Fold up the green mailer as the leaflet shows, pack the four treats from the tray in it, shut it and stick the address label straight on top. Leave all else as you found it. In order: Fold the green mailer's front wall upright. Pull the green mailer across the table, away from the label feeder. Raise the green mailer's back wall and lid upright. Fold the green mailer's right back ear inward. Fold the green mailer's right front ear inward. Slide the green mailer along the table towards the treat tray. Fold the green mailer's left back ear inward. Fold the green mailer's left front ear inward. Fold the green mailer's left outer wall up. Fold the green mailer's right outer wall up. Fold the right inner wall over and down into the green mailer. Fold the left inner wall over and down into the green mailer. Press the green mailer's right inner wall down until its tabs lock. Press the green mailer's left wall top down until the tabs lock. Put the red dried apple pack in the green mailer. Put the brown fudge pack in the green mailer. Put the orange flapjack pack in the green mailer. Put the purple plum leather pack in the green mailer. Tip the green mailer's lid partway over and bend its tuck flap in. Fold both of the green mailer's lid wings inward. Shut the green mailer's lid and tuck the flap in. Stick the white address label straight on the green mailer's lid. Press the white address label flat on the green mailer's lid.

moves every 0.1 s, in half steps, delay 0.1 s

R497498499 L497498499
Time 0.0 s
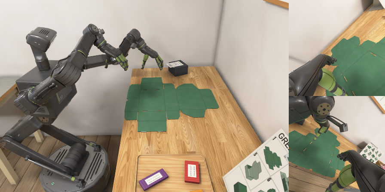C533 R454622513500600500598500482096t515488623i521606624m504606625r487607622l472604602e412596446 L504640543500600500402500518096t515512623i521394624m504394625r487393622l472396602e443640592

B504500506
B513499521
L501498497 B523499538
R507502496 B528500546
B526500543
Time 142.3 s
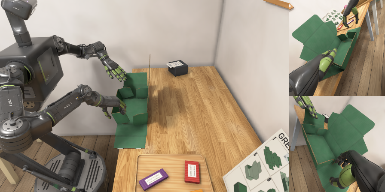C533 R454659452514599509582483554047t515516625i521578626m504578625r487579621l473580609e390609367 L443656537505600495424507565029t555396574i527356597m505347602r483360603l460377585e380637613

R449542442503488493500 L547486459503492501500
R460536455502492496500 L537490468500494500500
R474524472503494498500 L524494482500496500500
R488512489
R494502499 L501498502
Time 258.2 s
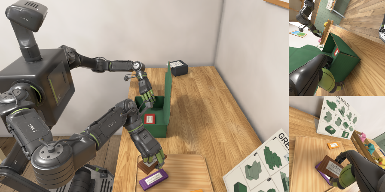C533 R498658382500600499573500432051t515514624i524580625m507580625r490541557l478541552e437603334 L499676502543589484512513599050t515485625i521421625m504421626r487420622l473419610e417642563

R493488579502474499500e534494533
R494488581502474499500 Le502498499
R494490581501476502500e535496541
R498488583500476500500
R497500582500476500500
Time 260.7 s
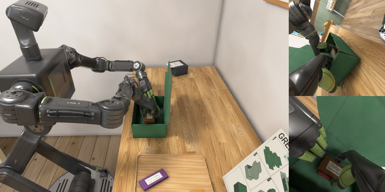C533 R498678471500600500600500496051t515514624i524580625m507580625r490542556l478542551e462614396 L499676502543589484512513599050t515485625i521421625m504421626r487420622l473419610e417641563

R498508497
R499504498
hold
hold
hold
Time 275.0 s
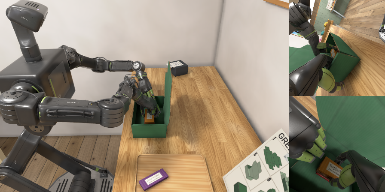C533 R498677471500600500600500496045t514514625i524574626m506574626r490543556l478542550e462613396 L499676502543589484512513599050t515485625i521421625m504421626r487420622l473419610e417642563

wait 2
Rt501511499i499495499m499495499
Rt500504500i500498500m500498500
Rt500499500i500501500m500501500
Rt500497500i500503500m500503500
Rt500495500i500505500m500505500
Rt501489500i500514500m500514500r500498504l500498504
Rt501494500i500511500m500511500r500499503l500499503
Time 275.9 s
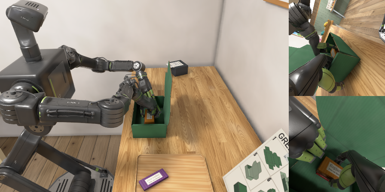C533 R499677471500600500600500496053t514509625i524578626m506578626r490543556l478542550e462613396 L499676502543589484512513599050t515485625i521421625m504421626r487420622l473419610e417642563

Rt501498500r500498507l501498506
Rr500499504l500499503
Rt500502500l501498503
Rr500500502l501499503
Ri499500500r500500502l501500503
Rr500500502l500500502
Rr500500502
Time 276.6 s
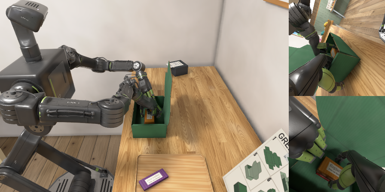C533 R499677471500600500600500496067t515506625i524588626m506588626r490540564l479539559e462613396 L499676502543589484512513599050t515485625i521421625m504421626r487420622l473419610e417642563

Rr500500502l500500501
hold
R498498497
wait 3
R494478499e502482503
R493454497
R493430490
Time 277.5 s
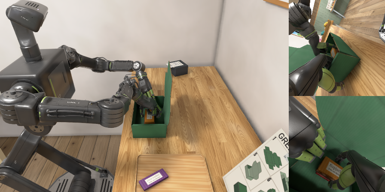C533 R498676471500600500600500496067t515506625i523588626m506588626r490540566l479539560e463612396 L499676502543589484512513599050t515485625i521421625m504421626r487420622l473419610e417641563

R493420478
R490430461
R490452442e499468448
R491470422 Le502502499
R494480408498502501500e489484418
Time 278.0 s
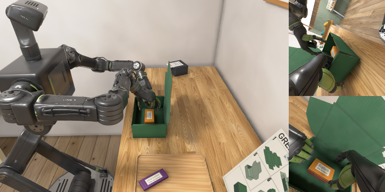C533 R497659463500600500600500496067t515506625i523588626m506588626r490540566l479539560e463602387 L499676502542589483512513598050t515485625i521421625m504421626r487420622l473419610e416641563

R493492404498508501500
R495490410500514500500
R495498410500520500500
R495500410500524500500e478494438
R495500410500526500500
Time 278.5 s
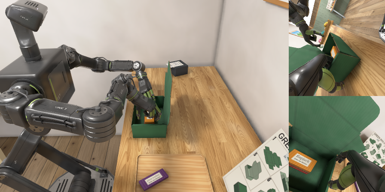C533 R496656439500600500599500486067t515506625i523588626m506588626r490540566l479539560e459601366 L499676502543589484512513599050t515485625i521421625m504421626r487420622l473419610e417641563

R496500411498526501500t500499500i500501500
R499502416498526501500t500503500i500499500m500497500r500500499l500500499
R498506422500528500500t500502500i500498500m500498500r500499500l500501500
R499508426500530500500i500499500r500500499e478500464
R501510430500532500500t500502500i500497500m500498500r500500501l500500501
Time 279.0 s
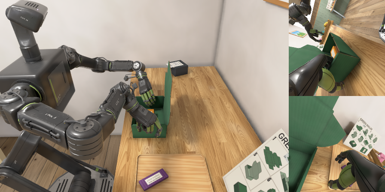C533 R495657416500600500593500463064t515507625i523587626m506586626r490540566l479539559e452601351 L499676502543589484512513599050t515485625i521421625m504421626r487420622l473419610e417642563

R504512435498532501500t500502500i500499500r500501500l500499500
R505514436498530501500t500503500i500497500m500498500
R507518435500530500500i500499500m500498500l500500499
R506522438500532500500i500497500
R504528437500532500500t500503500i500499500m500497500e487510485
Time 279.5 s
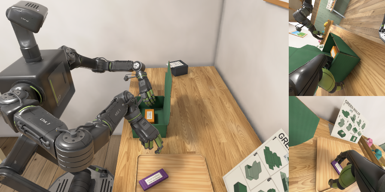C533 R497661398500600500578500438059t515510625i523584626m506584626r490541566l478539560e447603344 L499676502543589484512513599050t515485625i521421625m504421626r487420622l473419610e417642563

R502530438500532500500t500501500i500498500m500499500l501500500 Le501494497
R501540437499532498500t500504499m500497499e486518486
R501546441499530498500t500499500m500501500
R497552452498524501500m500501500
R499530467500516500500
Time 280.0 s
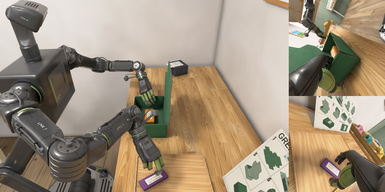C533 R498672382500600500557500418053t515513624i523582626m506581625r490541566l479539559e443607340 L499677502542589484512513599050t515485625i521421625m504421626r487420622l473419610e417642563

R498518482500508500500
hold
hold
hold
hold
hold
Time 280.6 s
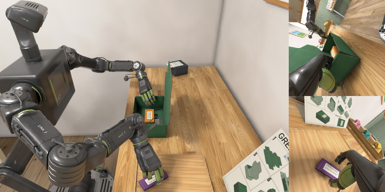C533 R498677377500600500550500414056t515511625i523582626m506582626r490541566l479539559e442610339 L499676502543589484512513599050t515485625i521421625m504421626r487420622l473419610e417642563

R498498501
hold
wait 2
R498502501
R497508502
R496514501
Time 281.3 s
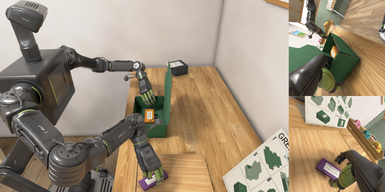C533 R498677378500600500550500414056t515511625i523582626m506582626r490541566l479539559e442610339 L499676502543589484512513599050t515485625i521421625m504421626r487420622l473419610e417642563

R497518499
R499518498
R500518500
R498514501
R497510499
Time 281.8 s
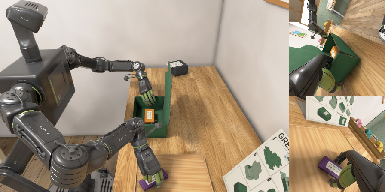C533 R498682378499600500550500414056t515511625i523582626m506582626r490541566l479539559e442612340 L499676502543589484512513599050t515485625i521421625m504421626r487420622l473419610e417642563

hold
hold
Rt500505500i500495500m500495500
hold
Rm500495500
Rt500504500i500495500m500495500
